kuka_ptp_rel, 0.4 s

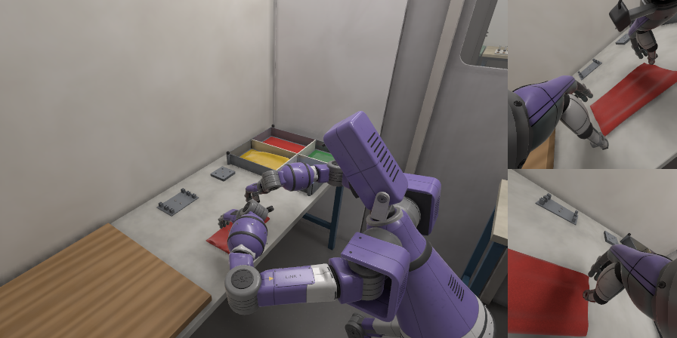R joints 113 24 -81 81 41 -81 75, 677 -93 870, 6 -2 -100, 95 -29 7, 29, tips 15 25 124, 21 69 125, 4 69 125, -13 70 122. L joints 117 47 -83 111 48 -69 61, 597 121 912, 15 -2 -99, -98 15 -15, 90, tips 15 5 124, 21 -99 125, 4 -99 126, -13 -99 122. Torso joints 329. Base. Camera -38 793 1760, 53 -67 -52, -79 -61 -2

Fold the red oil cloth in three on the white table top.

R: PTP_REL {A1 0.83, A2 2.57, A3 -1.06, A4 3.90, A5 1.40, A6 3.07, A7 -3.33}
R: GRIP(61.5)
R: SET_thumb({thumb_x -0.1, thumb_y -17.2, thumb_z 0.0})
R: SET_index({index_x 0.0, index_y 17.3, index_z 0.1})
R: SET_middle({middle_x 0.0, middle_y 18.0, middle_z 0.1})
R: SET_ring({ring_x 0.0, ring_y 15.6, ring_z 0.1})
L: PTP_REL {A1 -0.07, A2 0.00, A3 -0.04, A4 -0.01, A5 -0.06, A6 0.05, A7 0.03}
L: GRIP(89.1)
